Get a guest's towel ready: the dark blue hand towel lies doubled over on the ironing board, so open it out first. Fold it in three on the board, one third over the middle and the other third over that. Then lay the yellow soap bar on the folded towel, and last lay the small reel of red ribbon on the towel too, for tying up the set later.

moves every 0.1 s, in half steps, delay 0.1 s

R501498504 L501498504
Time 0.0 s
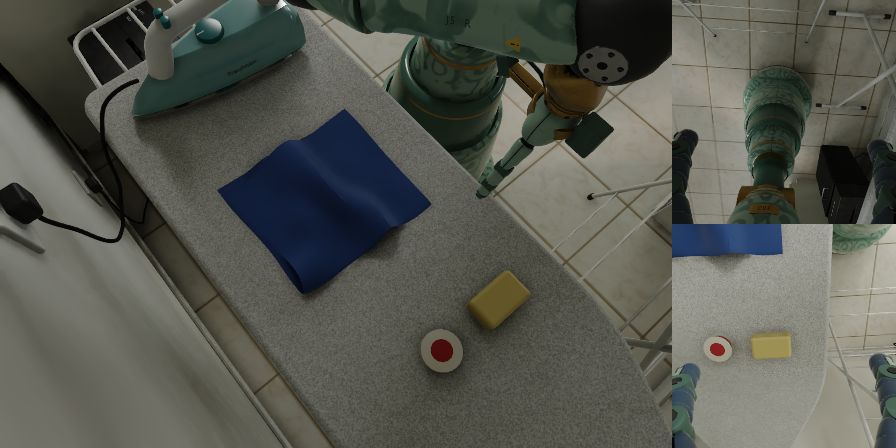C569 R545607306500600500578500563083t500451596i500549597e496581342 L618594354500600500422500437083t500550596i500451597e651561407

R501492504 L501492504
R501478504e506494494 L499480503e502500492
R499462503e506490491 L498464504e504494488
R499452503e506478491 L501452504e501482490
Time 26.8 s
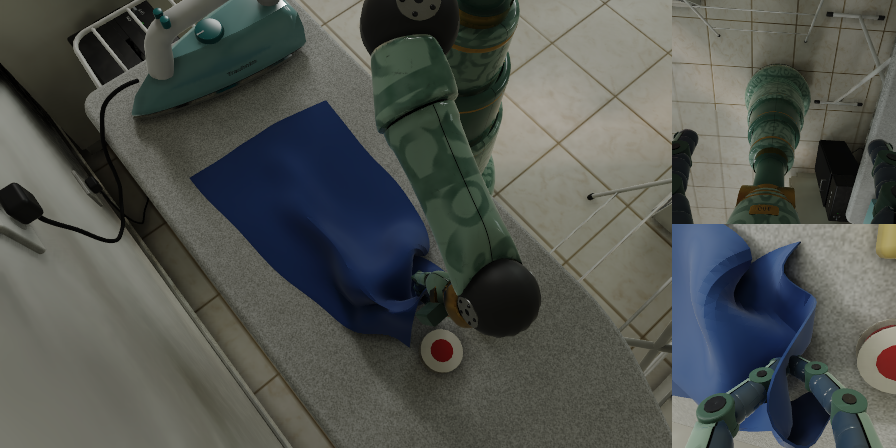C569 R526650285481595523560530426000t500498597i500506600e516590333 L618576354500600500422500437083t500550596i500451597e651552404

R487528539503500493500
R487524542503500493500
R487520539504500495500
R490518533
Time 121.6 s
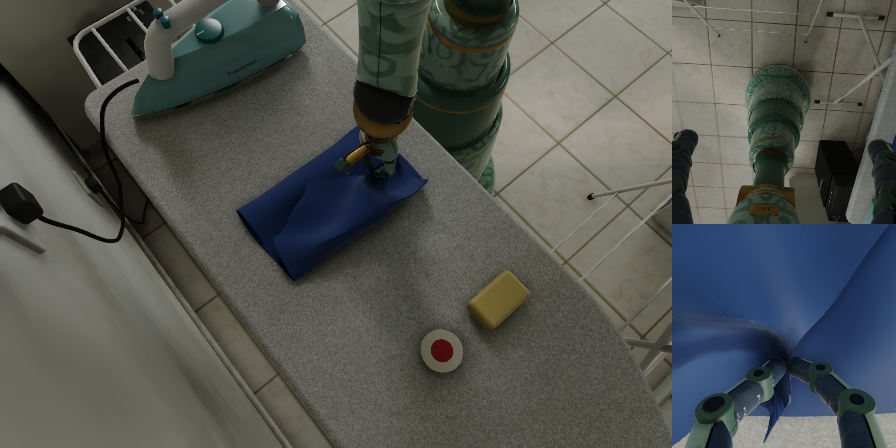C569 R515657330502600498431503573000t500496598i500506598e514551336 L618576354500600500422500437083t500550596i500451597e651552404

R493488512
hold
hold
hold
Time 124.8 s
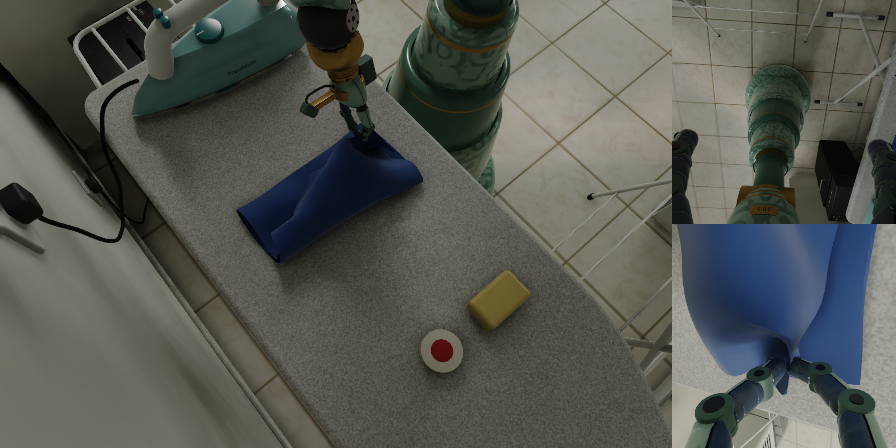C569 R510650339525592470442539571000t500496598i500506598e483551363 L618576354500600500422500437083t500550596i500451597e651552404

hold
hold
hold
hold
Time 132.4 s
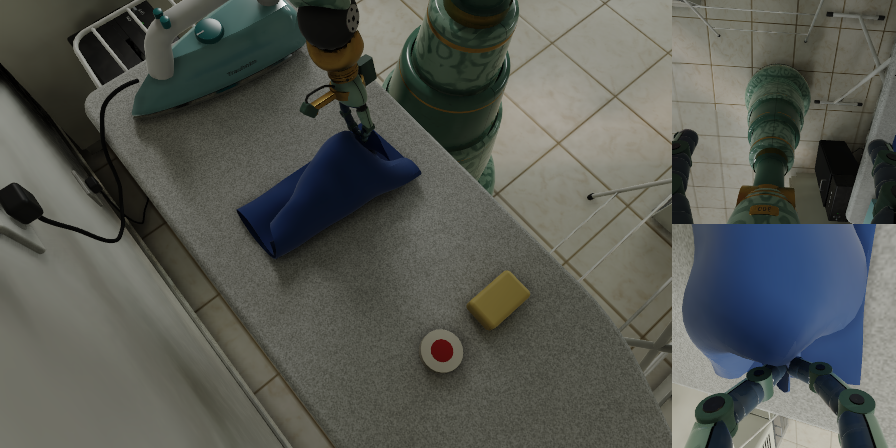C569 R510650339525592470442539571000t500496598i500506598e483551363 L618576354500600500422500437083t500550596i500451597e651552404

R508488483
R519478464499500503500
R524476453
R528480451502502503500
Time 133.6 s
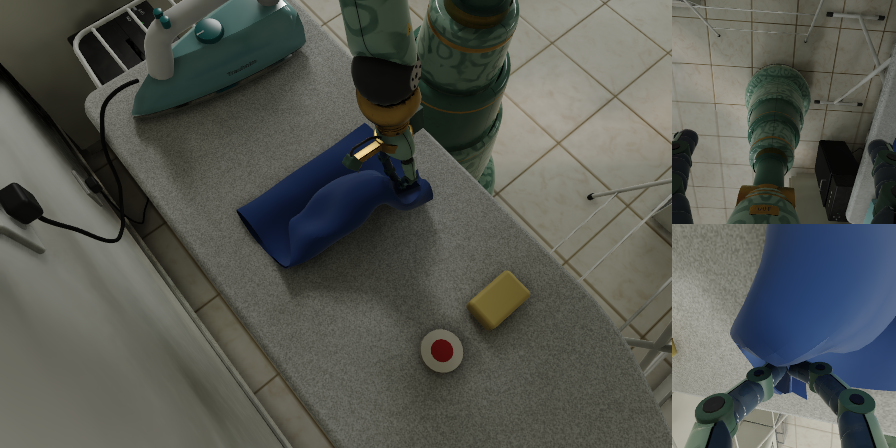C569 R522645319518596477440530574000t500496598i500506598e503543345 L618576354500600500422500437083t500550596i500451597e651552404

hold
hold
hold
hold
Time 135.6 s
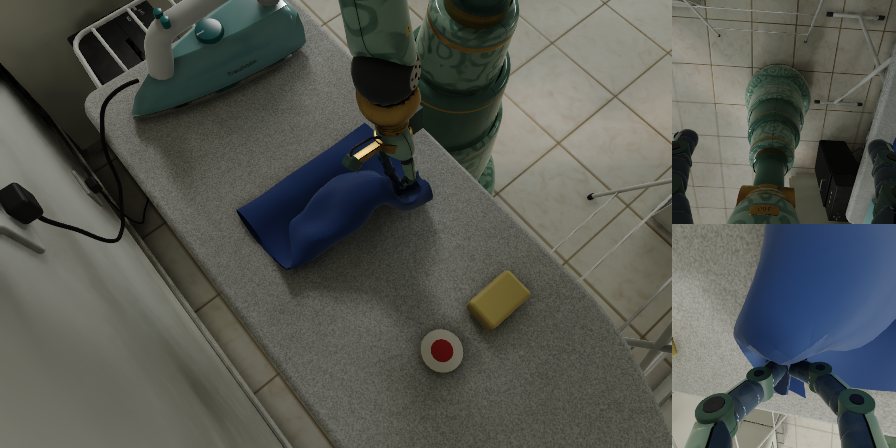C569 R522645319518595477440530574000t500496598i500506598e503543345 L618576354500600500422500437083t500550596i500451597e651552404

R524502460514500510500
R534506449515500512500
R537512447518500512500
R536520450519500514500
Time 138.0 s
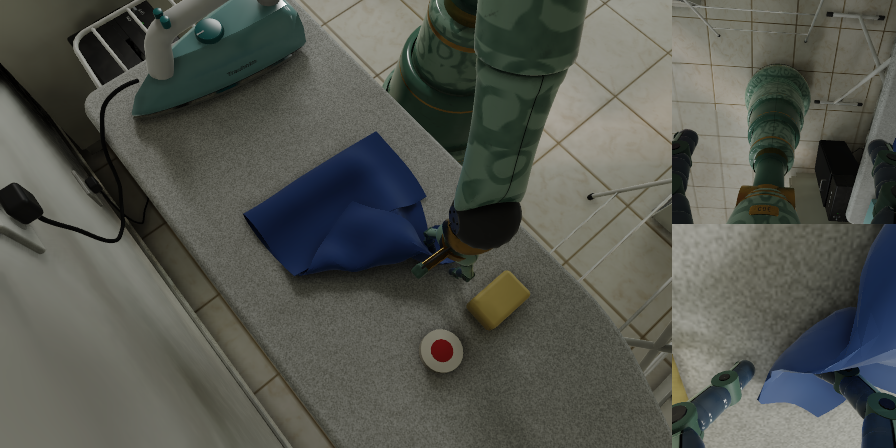C569 R536659297497600504437495577035t500476596i500522597e535561328 L618576353500600500422500437083t500550596i500451597e651551404

Ri500501500
hold
hold
hold
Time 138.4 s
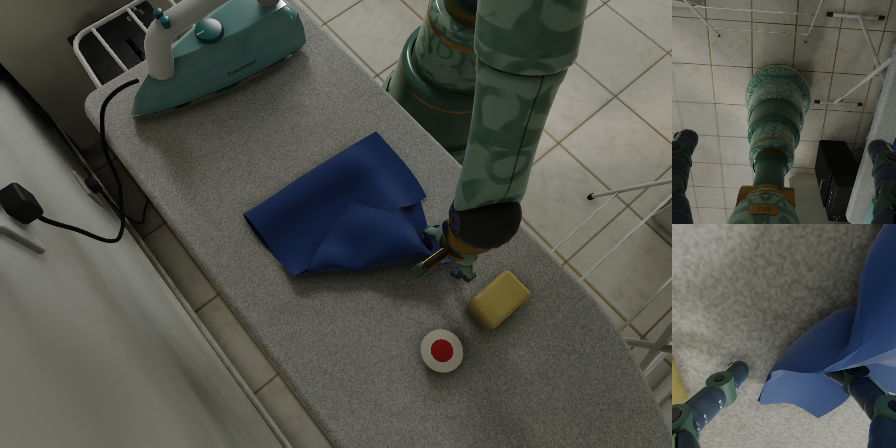C569 R536659297497600504437495577036t500477597i500523597e535561328 L618576354500600500422500437083t500550596i500451597e651551404

hold
R499496503
R499492503
R499484503
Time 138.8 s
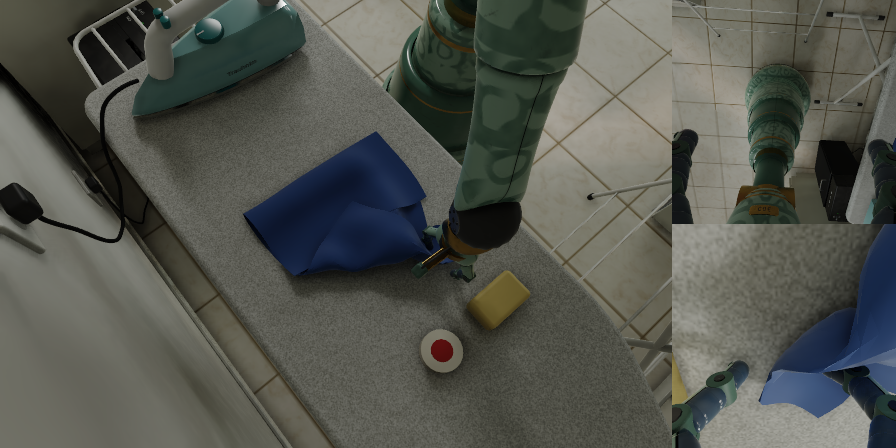C569 R536658297497600504437495577036t500477597i500523597e535561328 L618576353500600500422500437083t500550596i500451597e651551404

R501476504e489484505
R501468504e486478507
R499458503e482472509
R499456503e483470511
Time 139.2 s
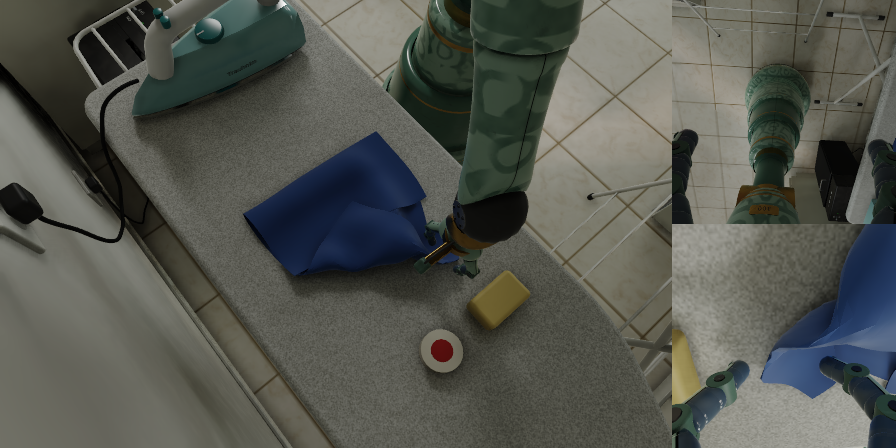C569 R536652297497600504437495577036t500477597i500523597e532555330 L618576354500600500422500437083t500550596i500451597e651552404

R501458504e485474510
R501468502e490484507
hold
R499496503
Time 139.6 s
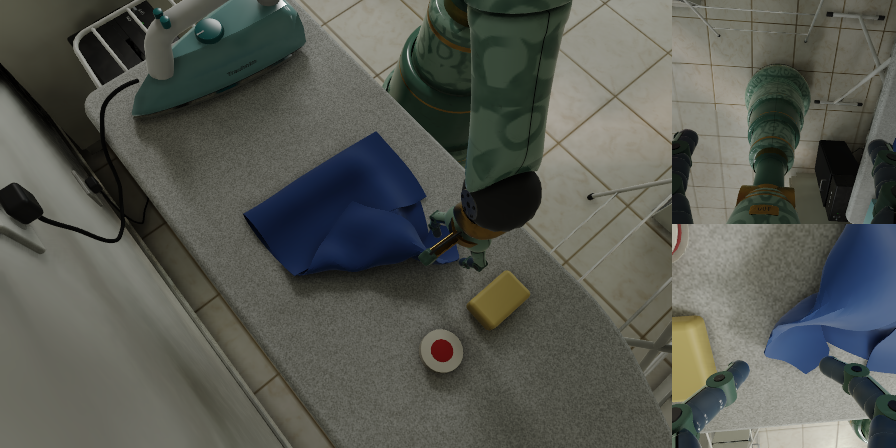C569 R536646297497600504437495577036t500477597i500523597e529551331 L618576354500600500422500437083t500550596i500451597e651552404

hold
hold
R498496504
R492492503
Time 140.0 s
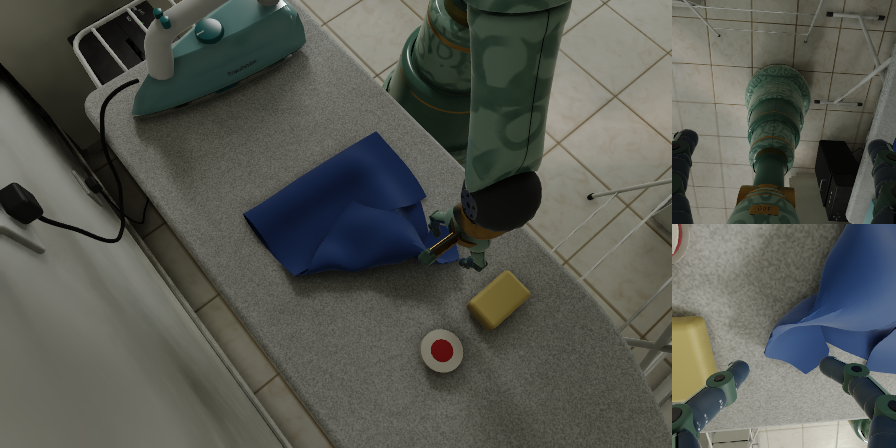C569 R536646297497600504437495577036t500477597i500523597e529551331 L618576353500600500422500437083t500550596i500451597e651552404

R484486501498504501500
R471478500497506502500e475490509
R458472501495508503500e458486516
R448468505494510502500e451484520
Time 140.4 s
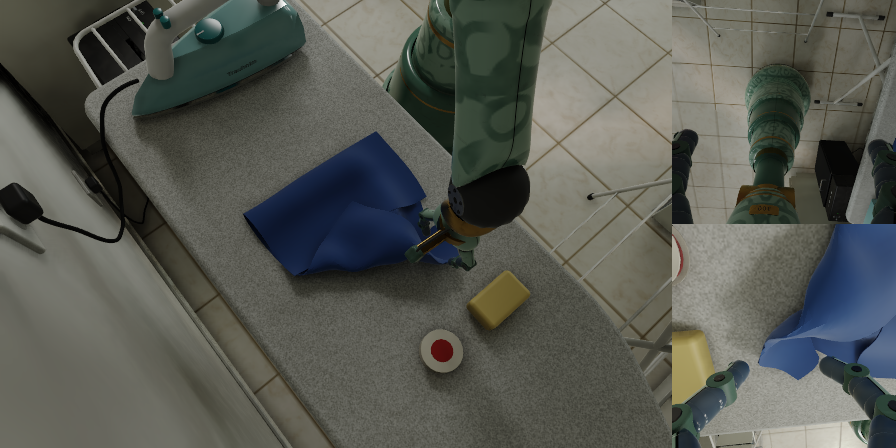C569 R530642297496600502440496580036t500477597i500523597e523548334 L618576353500600500422500437083t500550596i500451597e651552404

R443470508496510501500e448488522
R441474515497512502500e441492527
R440480522497512502500e434498531
R447490528497512499500e432508535
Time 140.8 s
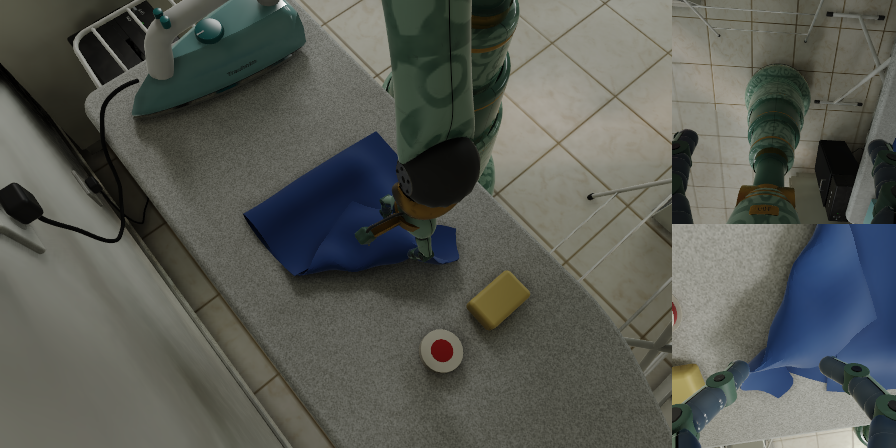C569 R517636299495600499447498585036t500477597i500523597e510545340 L618576354500600500422500437083t500550596i500451597e651551404

R457502533498510497500e432520535
R473512535499508496500e434530534
R489522534498504494500e440542529
R506530532498500494500e450548526
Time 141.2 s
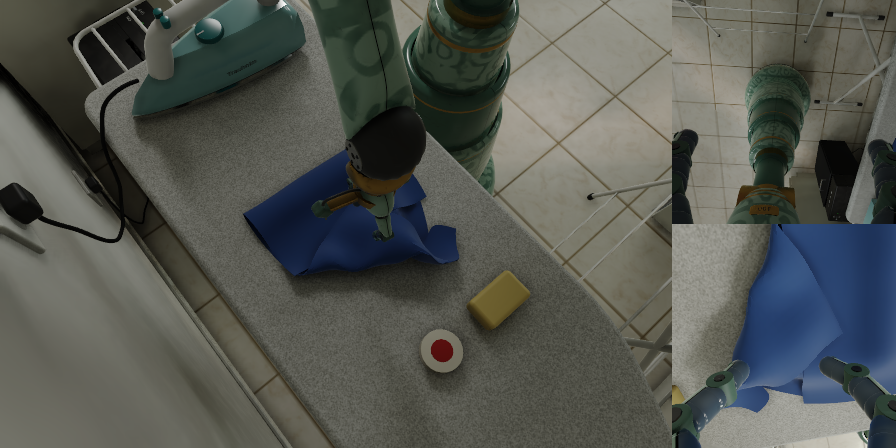C569 R510639305499600499452501588036t500477597i500523597e495551348 L618576354500600500422500437083t500550596i500451597e651552404

R525532527497496492500e457556521
R541532519495494492500e469562511
R554530513493492493500e481564503
R561522505492488491500e487562502
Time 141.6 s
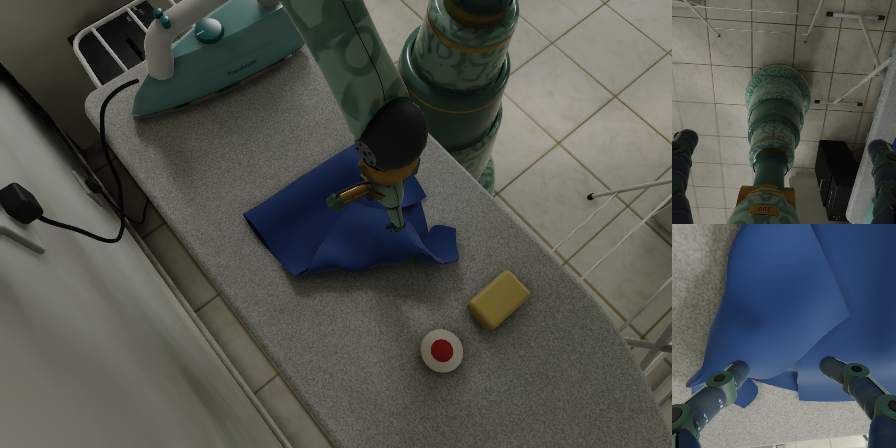C569 R519647309505600496449506586036t500477597i500523597e488563351 L618576354500600500422500437083t500550596i500451597e651552404

R565514501490488492500e497554495
R565508498488488493500e504546488
R562504495487488494500
R554498495488490496500
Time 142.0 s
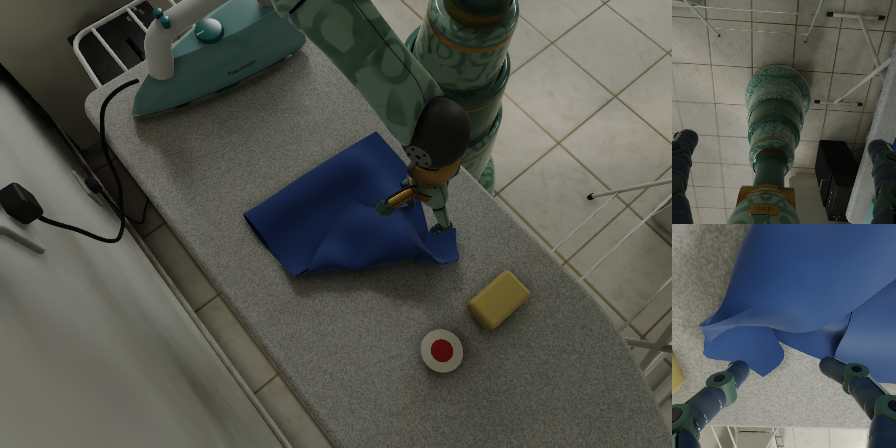C569 R533649308511599488442516580036t500477597i500523597e488573349 L618576354500600500422500437083t500550596i500451597e651552404

R544494495491492497500
R532494498493494497500
R517496501496496498500
R506498501
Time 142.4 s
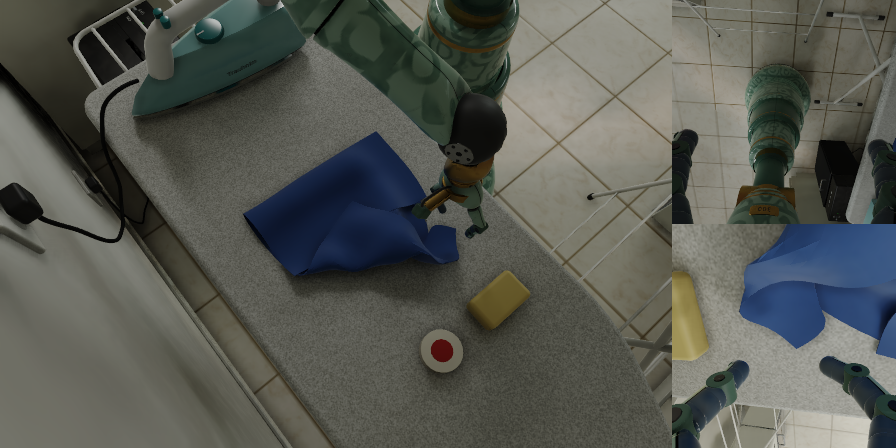C569 R540649307513598484438521576036t500477597i500523597e490576348 L618576354500600500422500437083t500550596i500451597e651552404

hold
hold
R501506504t500505500i500495500
R499514503
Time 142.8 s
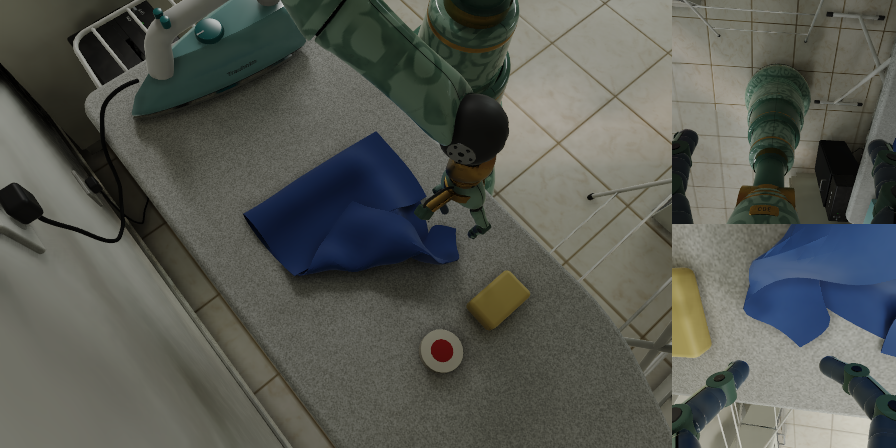C569 R540649307514598484438521576034t500477597i500523597e490577348 L618576354500600500422500437083t500550596i500451597e651552404

R501518502t500505500i500495500
R501520502t500506500i500495500
R499522503t500506500i500495500
R499520503t500506500i500495500
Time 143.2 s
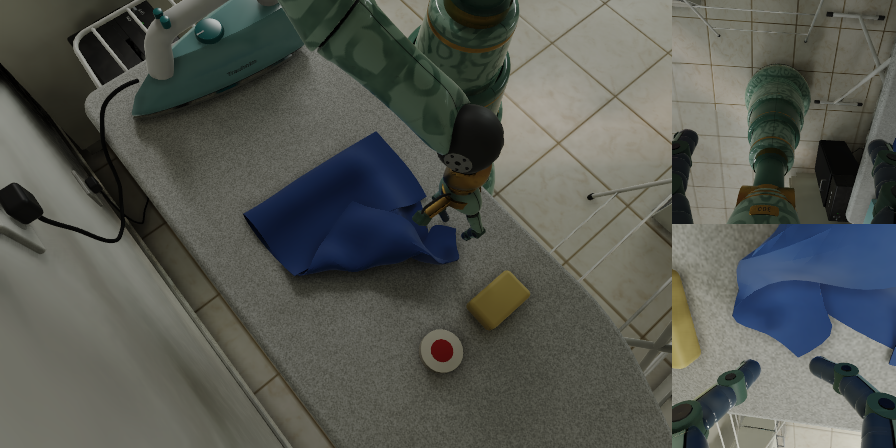C569 R540654307514598484438521576021t500485597i500517597e491580347 L618576354500600500422500437083t500550596i500451597e651552404

R501516502t500506500i500495500
R501514502t500506500i500495500
R501514502t500506500i500495500
R501512504t500506500i500495500
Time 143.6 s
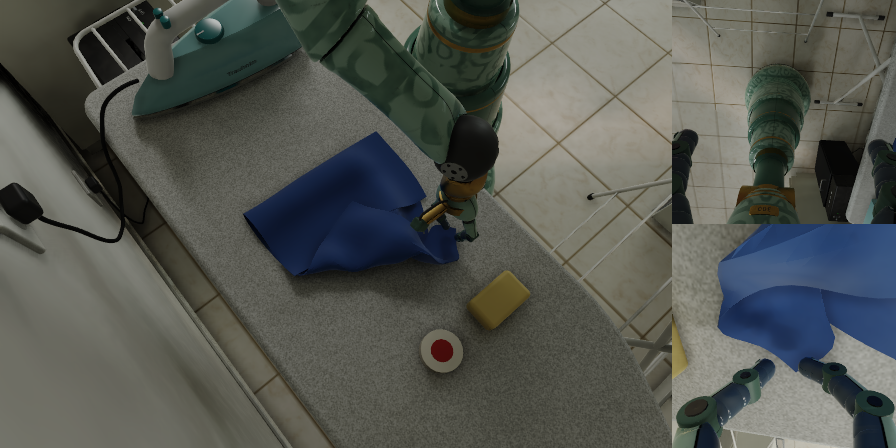C569 R540658306514598484438521576008t500492597i500511597e492582346 L618576354500600500422500437083t500550596i500451597e651552404

R499508503t500506500i500495500
R501506502i500495500
R501508502i500495500
R501508502i500495500
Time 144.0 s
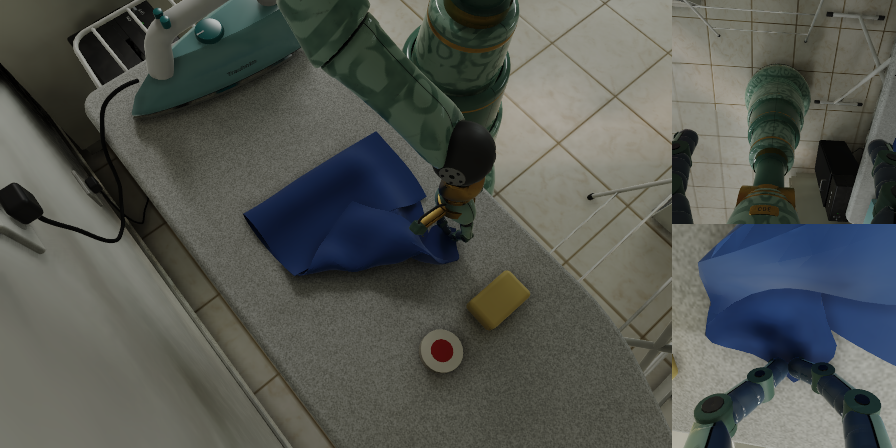C569 R540660306514598484438521576000t500497597i500506597e492584346 L618576354500600500422500437083t500550596i500451597e651552404

R501506504t500505499i500494499
R501504502i500493499
R509502496
R517502489
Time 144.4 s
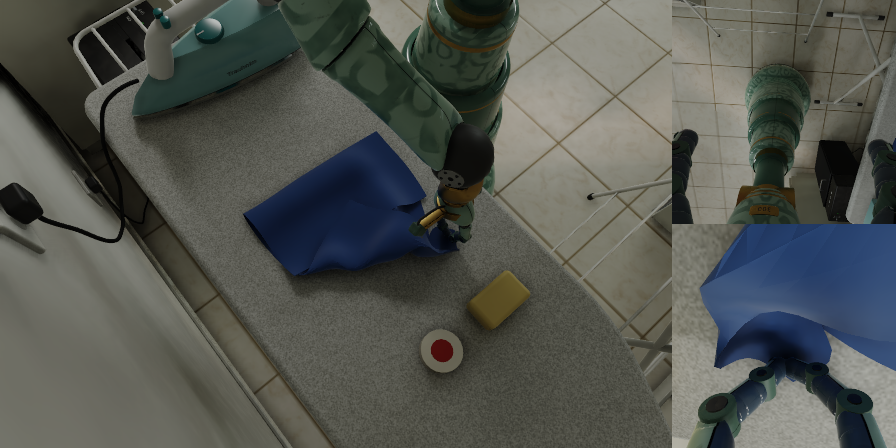C569 R541661306514598484438521576000t500497598i500505598e493585346 L618576354500600500422500437083t500550596i500451597e651552404

R523504485i500493499
R527504482t500508496i500491496
R527504480t500512493i500485492
R525504476t500515491i500481488
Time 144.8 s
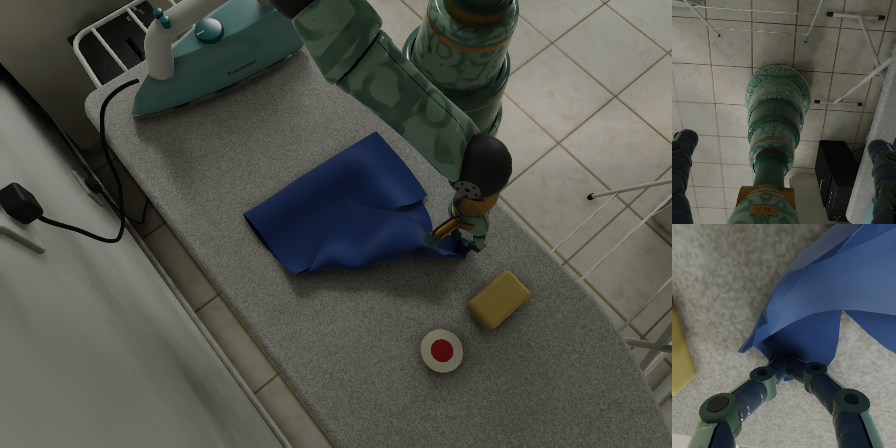C569 R546661302513598484438521576000t500498598i500504597e496589344 L618576354500600500422500437083t500550596i500451597e651552404

R522502476
R520502475i500482490
R517500479t500514492
R513500484
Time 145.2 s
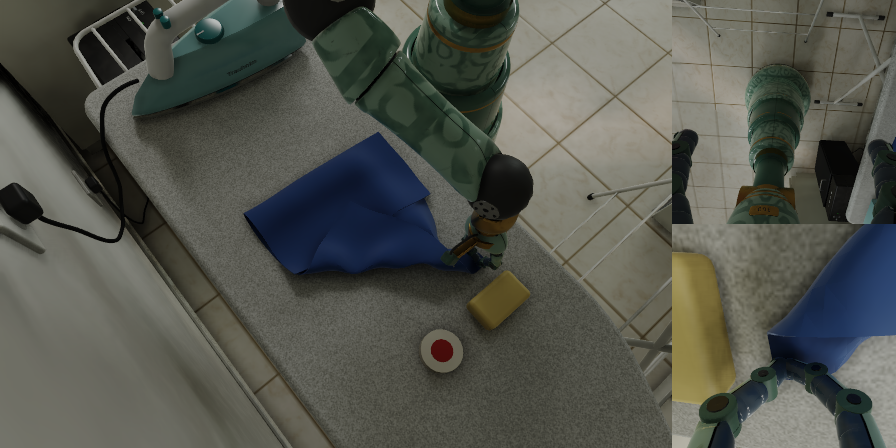C569 R550661297514598484438521576000t500498597i500504597e501593342 L618576354500600500422500437083t500550596i500451597e651552404

R506500491
R503502498
hold
hold
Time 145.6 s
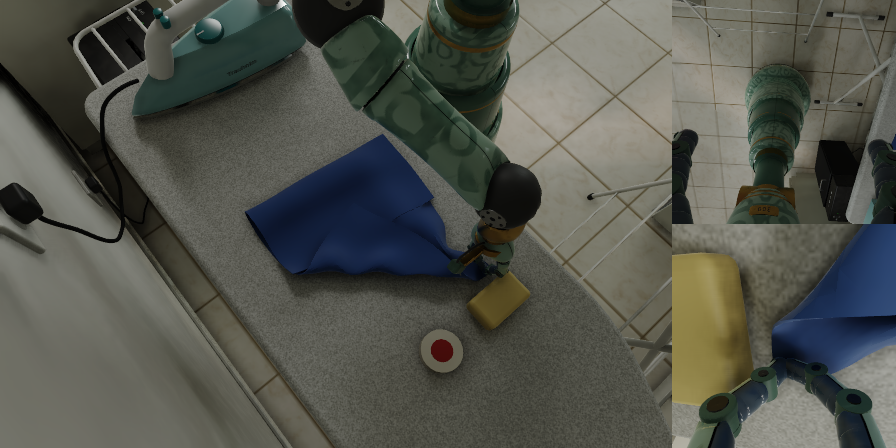C569 R551661295514598484438521576000t500498597i500504597e502594341 L618576354500600500422500437083t500550596i500451597e651552404

hold
hold
hold
hold
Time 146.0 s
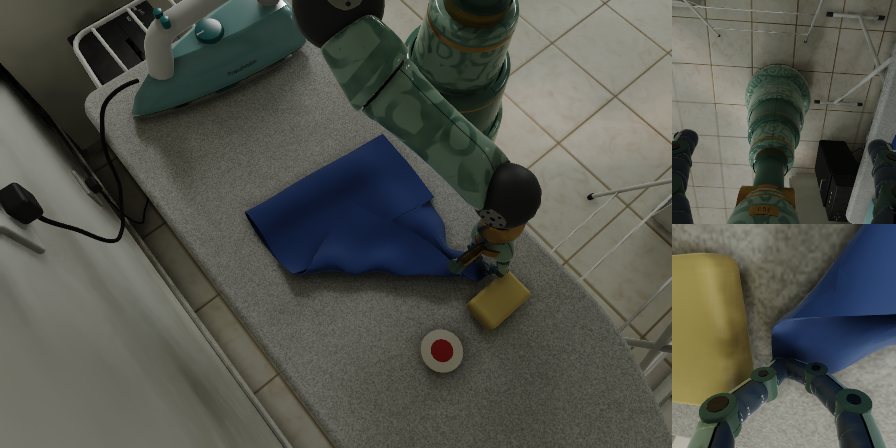C569 R551661295514598484438521576000t500498597i500504597e502594341 L618576354500600500422500437083t500550596i500451597e651552404

R496476508t500512493i500484491
R489454512497504499500t500501498i500496497
R485456514494520499500t500484500i500513500
R483472514492538498500t500477499i500521500
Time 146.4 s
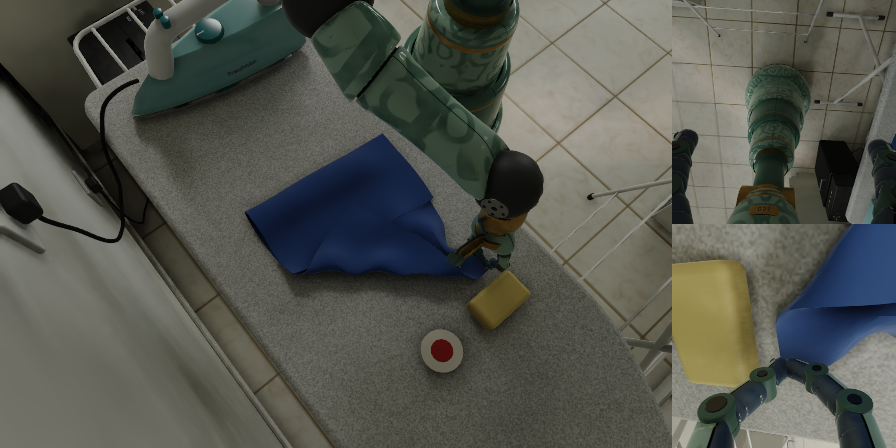C569 R549655297513597481443523579000t500495597i500505596e498589343 L618576353500600500422500437083t500550596i500451597e651552404

R483484511490548499500
R485490510488552500500t500488499
R487494509487554499500
R487494509487554499500
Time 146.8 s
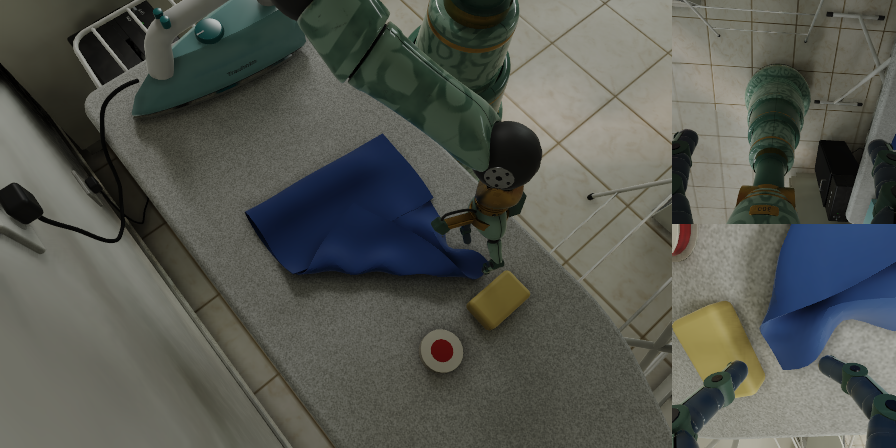C569 R545653298504595469477531592039t500475596i500524597e495587344 L618576354500600500422500437083t500550596i500451597e651552404

R485494510488554500500
R485494510487554499500
R487494509489554498500
R484496508489552498500
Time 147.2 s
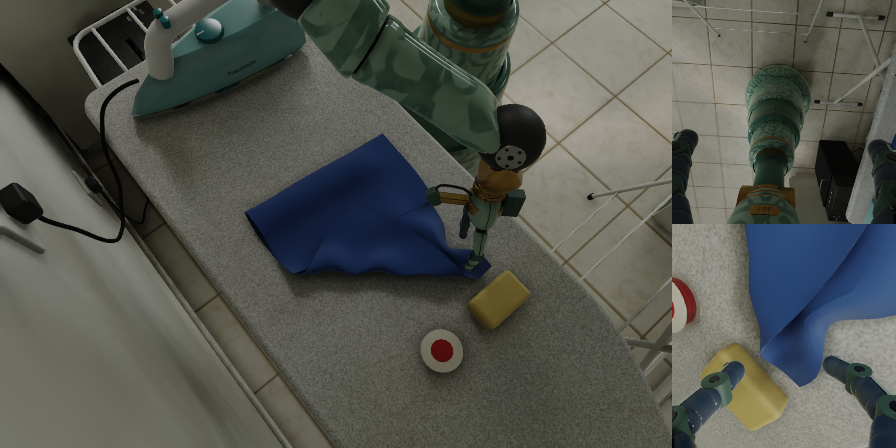C569 R542652299491592462515539591040t500474596i500525597e495587344 L618576354500600500422500437083t500550596i500451597e651552404

R481500508490548499500
R478506507491540501500
R480516506494524499500
R485522503497508499500
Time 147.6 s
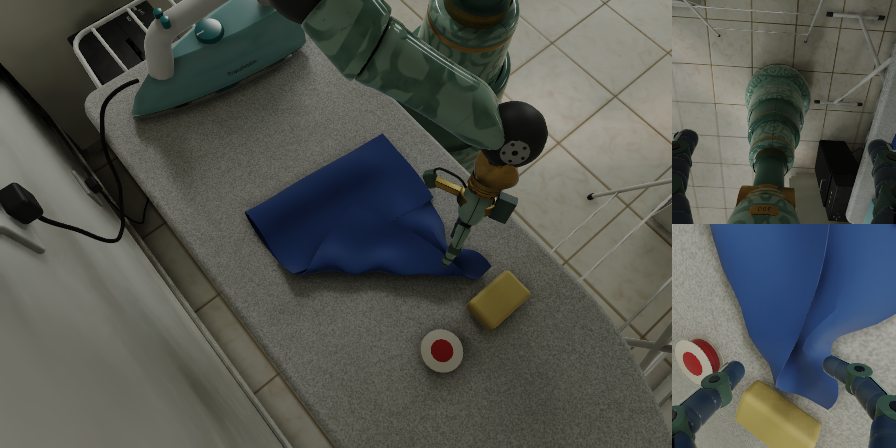C569 R537654300480590461540544580040t500474596i500525597e495588345 L618576354500600500422500437083t500550596i500451597e651552404

R491516501
hold
hold
hold
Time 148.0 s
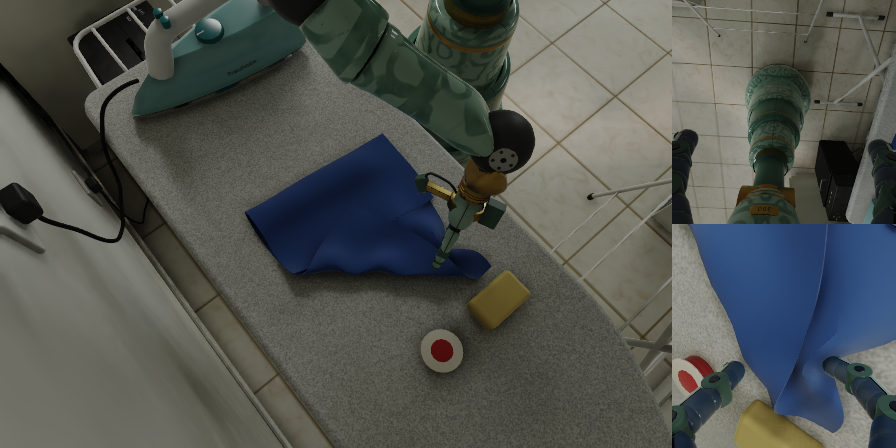C569 R536656300480590461541544580040t500474596i500525597e495589345 L618576354500600500422500437083t500550596i500451597e651552404

R493504507
R484510508
R481510500
R483506492
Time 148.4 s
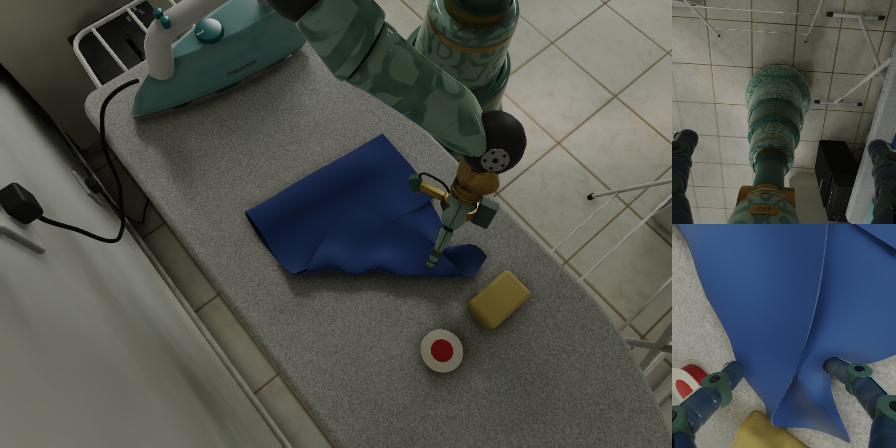C569 R533658300480590461540544580040t500474596i500525597e494588345 L618576354500600500422500437083t500550596i500451597e651552404

R482502488
R481498486
R483498485
R487498487
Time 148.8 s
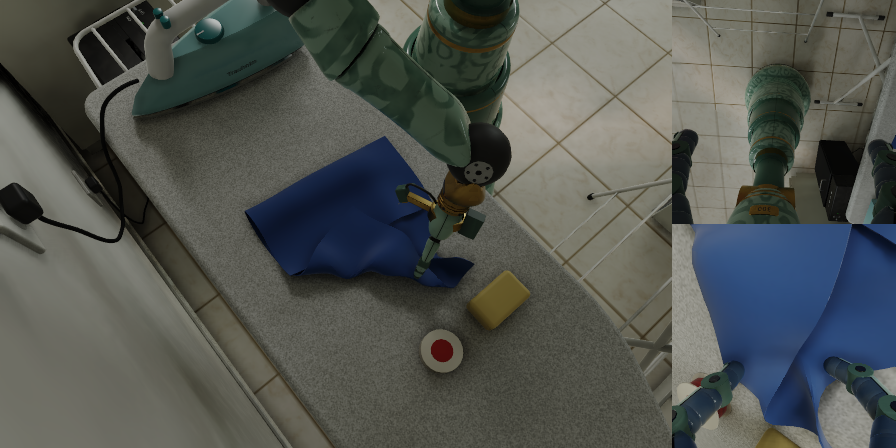C569 R530658296480590461540544580040t500474596i500526597e494587345 L618576354500600500422500437083t500550596i500451597e651552404

R493496493
R497496499
hold
hold
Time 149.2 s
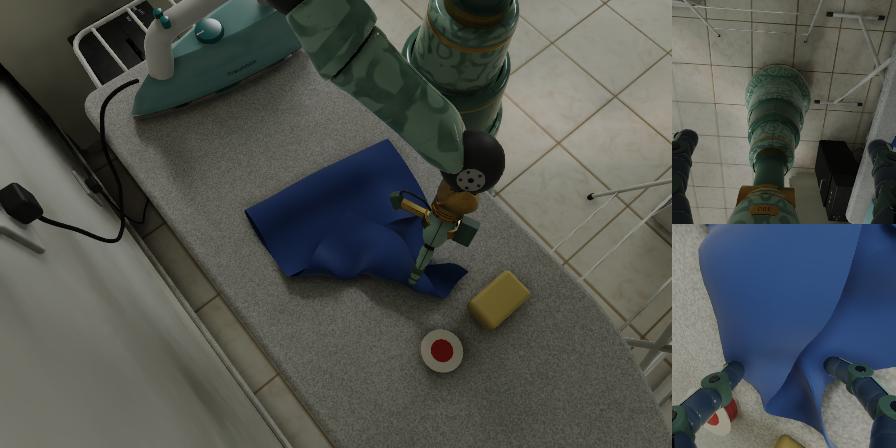C569 R528658295480590461540544580040t500474596i500526597e494587345 L618576354500600500422500437083t500550596i500451597e651552404

R501500504493500504500
R502500506486500507500
R504500507483500507500
R505500508484500508500
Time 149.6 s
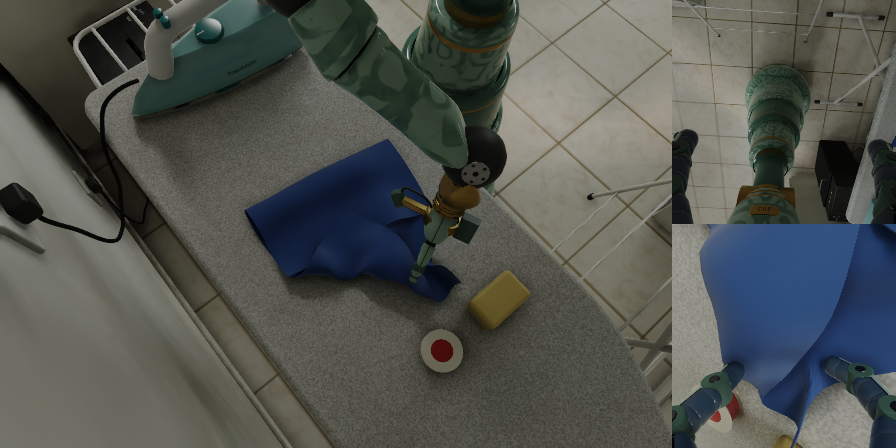C569 R529658295477585453539552576040t500474596i500525597e494588346 L618576354500600500422500437083t500550596i500451597e651552404

R509500511
R515500512497500502500
R520500513
R523498516i500504500
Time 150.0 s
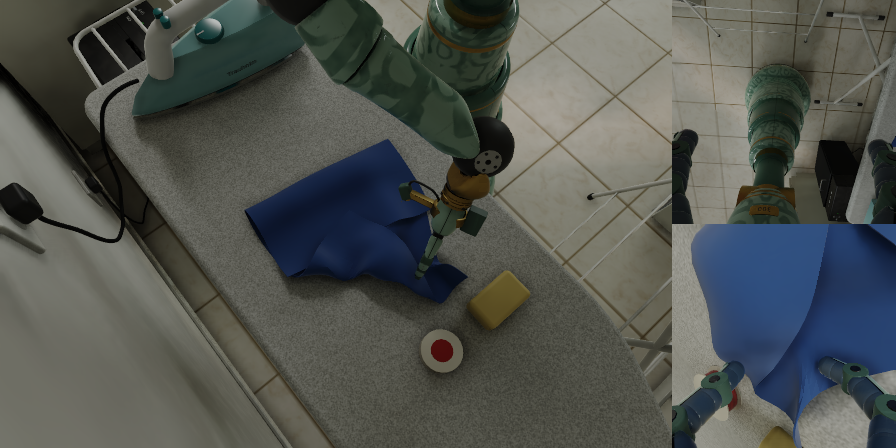C569 R532659297474583450537556574037t500474596i500522597e495591345 L618576353500600500422500437083t500550596i500451597e651552404

R524498515
R524498515i500505500
R524498515i500505500
R524498515i500506500
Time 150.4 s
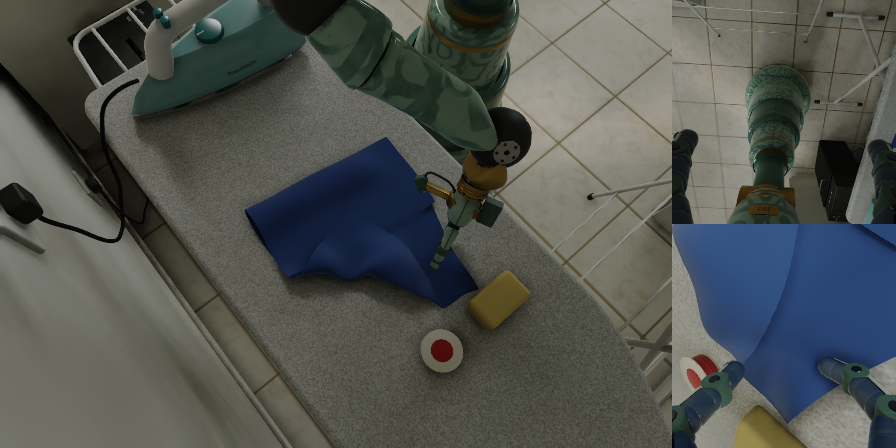C569 R537658300474583450537556574038t500474596i500523596e497593345 L618576354500600500422500437083t500550596i500451597e651552404

R522500515e512506492
R518500512e510506493
R510498508i500506501
Ri500507501
